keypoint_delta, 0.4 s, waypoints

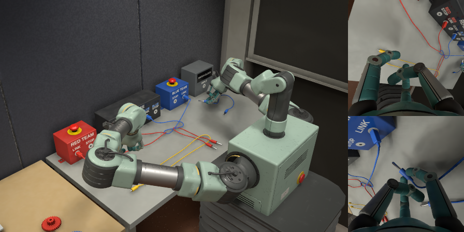R 187 977 1738, -51 86 5, 85 51 -10, 19, tips 0 28 100, 12 1 146, -12 1 146. L -172 862 1167, -15 87 47, -25 -50 83, 33, tips 0 -29 102, 20 -11 147, -19 -11 147. Base. Camera 1027, 0 53 85, 100 -1 0

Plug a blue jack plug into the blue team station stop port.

R429438438528507550498492539t500500500i484498492m517498492 L500500499501502497498498504i500500500m500500500 B500500500
